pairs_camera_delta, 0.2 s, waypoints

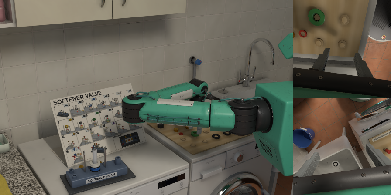R 807 -20 1882, -2 93 36, -97 8 -25, 110. L 227 149 1746, -2 93 36, 47 33 -82, 58. Base. Camera 869, 2 -93 -37

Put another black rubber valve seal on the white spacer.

R: position x=+0 y=+0 z=+0 rotation rx=+0.0 ry=+0.0 rz=+0.1 | L: position x=+44 y=+1 z=+32 rotation rx=+0.2 ry=+0.1 rz=-0.2 | base forward=+0 left=+0 turn_left=+0.0
